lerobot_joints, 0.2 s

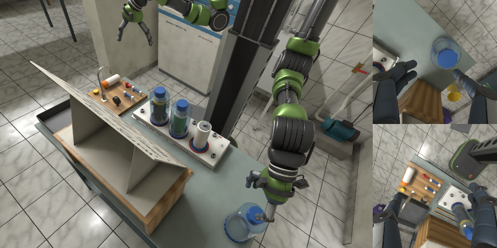R joints 36 -19 134 -10 -76 -165, 319 -419 305, 0 0 -100, -61 79 0, 126, tips 0 -75 145, 12 74 146, -12 74 146. L joints 14 15 84 -15 -63 -156, 604 377 229, 0 -1 -100, 81 58 -1, 70, tips 0 44 145, 12 -43 147, -12 -43 146. Torso joints 844. Base. Camera 907 275 750, -57 -32 -76, -60 79 12
{"right_j1.pos": 36.3, "right_j2.pos": -18.8, "right_j3.pos": 133.8, "right_j4.pos": -10.4, "right_j5.pos": -76.3, "right_j6.pos": -165.2, "right_grip.pos": 100, "right_thumb_x.pos": 0.0, "right_thumb_y.pos": -75.2, "right_thumb_z.pos": 145.2, "right_index_x.pos": 11.5, "right_index_y.pos": 73.8, "right_index_z.pos": 146.2, "right_middle_x.pos": -11.5, "right_middle_y.pos": 73.8, "right_middle_z.pos": 146.2, "left_j1.pos": 14.0, "left_j2.pos": 15.2, "left_j3.pos": 84.5, "left_j4.pos": -15.0, "left_j5.pos": -62.7, "left_j6.pos": -155.9, "left_grip.pos": 56, "left_thumb_x.pos": 0.0, "left_thumb_y.pos": 44.2, "left_thumb_z.pos": 145.0, "left_index_x.pos": 11.5, "left_index_y.pos": -43.0, "left_index_z.pos": 146.6, "left_middle_x.pos": -11.5, "left_middle_y.pos": -43.3, "left_middle_z.pos": 146.3, "t1.pos": 843.5, "forward.pos": 0.0, "left.pos": 0.0, "turn_left.pos": 0.0}

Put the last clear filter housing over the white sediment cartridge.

{"right_j1.pos": 36.3, "right_j2.pos": -18.8, "right_j3.pos": 133.8, "right_j4.pos": -10.4, "right_j5.pos": -76.3, "right_j6.pos": -165.3, "right_grip.pos": 100, "right_thumb_x.pos": 0.0, "right_thumb_y.pos": -75.2, "right_thumb_z.pos": 145.2, "right_index_x.pos": 11.5, "right_index_y.pos": 73.7, "right_index_z.pos": 146.3, "right_middle_x.pos": -11.5, "right_middle_y.pos": 73.7, "right_middle_z.pos": 146.3, "left_j1.pos": 15.9, "left_j2.pos": 18.0, "left_j3.pos": 77.3, "left_j4.pos": -15.7, "left_j5.pos": -58.2, "left_j6.pos": -155.2, "left_grip.pos": 56, "left_thumb_x.pos": 0.0, "left_thumb_y.pos": 44.5, "left_thumb_z.pos": 145.0, "left_index_x.pos": 11.5, "left_index_y.pos": -43.7, "left_index_z.pos": 146.2, "left_middle_x.pos": -11.5, "left_middle_y.pos": -43.0, "left_middle_z.pos": 146.3, "t1.pos": 843.5, "forward.pos": 0.0, "left.pos": 0.0, "turn_left.pos": 0.0}
